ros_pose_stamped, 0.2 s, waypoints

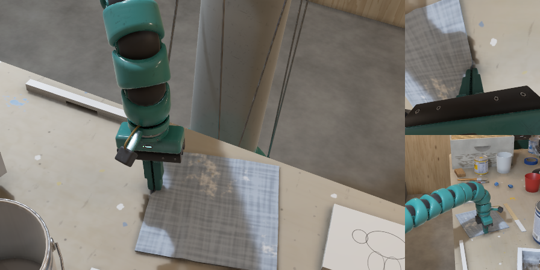R 695 97 17, 7 13 -99, 26 -96 -11, 2. Camera 1214 347 745, -66 -22 -72, -39 92 8
pose: {position: {x: 0.6946, y: 0.0968, z: 0.0174}, orientation: {x: -0.989, y: -0.128, z: -0.046, w: 0.062}}
gripper: {position: 0.0025}

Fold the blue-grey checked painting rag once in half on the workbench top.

pose: {position: {x: 0.6944, y: 0.0985, z: 0.0275}, orientation: {x: -0.989, y: -0.139, z: -0.052, w: 0.023}}
gripper: {position: 0.0001}
